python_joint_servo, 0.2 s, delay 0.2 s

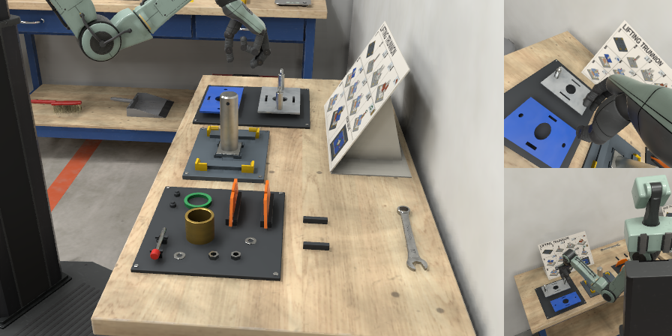R joints -55 21 102 -11 -99 20, 422 455 1019, -15 -10 -98, 85 50 -18, 46, tips 19 23 149, 31 88 150, 8 88 150, -13 48 80. Torso joints 761. Base. Camera 1240 -871 1512, -45 76 -47, 86 51 1
arm.servo_j([-0.954, 0.373, 1.782, -0.192, -1.728, 0.346])
arm.gripper.move(0.046)
arm.move_thumb(0.019, 0.023, 0.149)
arm.move_index(0.031, 0.088, 0.150)
arm.move_middle(0.008, 0.088, 0.150)
arm.move_ring(-0.013, 0.048, 0.080)
torso.move(0.761)
base.move(0.000, 0.000, 0.000)

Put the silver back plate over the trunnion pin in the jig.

arm.servo_j([-0.958, 0.437, 1.665, -0.285, -1.771, 0.614])
arm.move_thumb(0.020, 0.024, 0.148)
arm.move_index(0.031, 0.089, 0.150)
arm.move_ring(-0.013, 0.048, 0.079)
